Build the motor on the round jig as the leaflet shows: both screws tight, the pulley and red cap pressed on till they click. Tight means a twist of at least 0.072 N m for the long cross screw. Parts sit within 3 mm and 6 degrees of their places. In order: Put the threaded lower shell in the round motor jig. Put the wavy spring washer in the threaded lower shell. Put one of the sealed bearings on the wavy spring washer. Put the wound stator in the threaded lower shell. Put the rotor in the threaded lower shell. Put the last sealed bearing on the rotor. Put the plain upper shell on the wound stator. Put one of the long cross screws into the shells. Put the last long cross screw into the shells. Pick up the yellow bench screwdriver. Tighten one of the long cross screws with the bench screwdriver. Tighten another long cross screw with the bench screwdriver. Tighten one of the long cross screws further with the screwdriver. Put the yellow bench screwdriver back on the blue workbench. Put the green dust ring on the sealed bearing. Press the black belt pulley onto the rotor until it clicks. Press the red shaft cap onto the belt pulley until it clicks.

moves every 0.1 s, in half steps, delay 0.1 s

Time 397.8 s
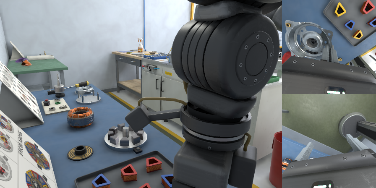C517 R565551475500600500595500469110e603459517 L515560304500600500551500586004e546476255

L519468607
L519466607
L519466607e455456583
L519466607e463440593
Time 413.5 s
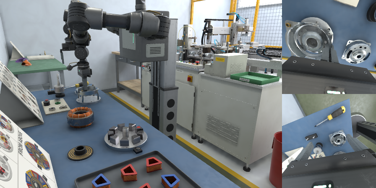C517 R384551596500600500592500540110e385460652 L415585545500600500451500587004e430485494

L500522500
L502530501
L502526501
L501516498
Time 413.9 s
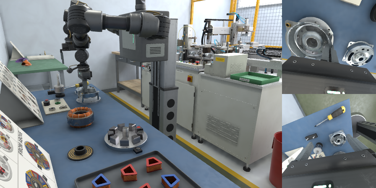C517 R384551596500600500592500540110e385460652 L415590545500600500451500587004e429489495

hold
L500502500
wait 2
L500500500
L500500500500500500528
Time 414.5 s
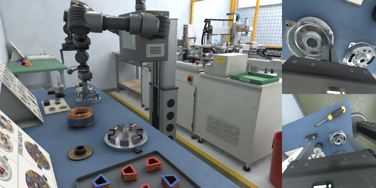C517 R384551596500600500592500540110e385460652 L415590545500600500451500587004e429489495

hold
hold
hold
hold
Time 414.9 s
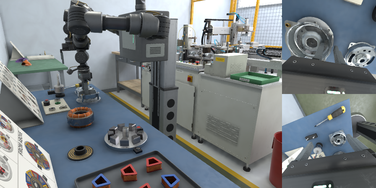C517 R384551596500600500592500540110e385460652 L415590545500600500451500587032e429489495

hold
L500470500
L500444496500496500506e506452492
L491434478500478500500
L484446456500458500500
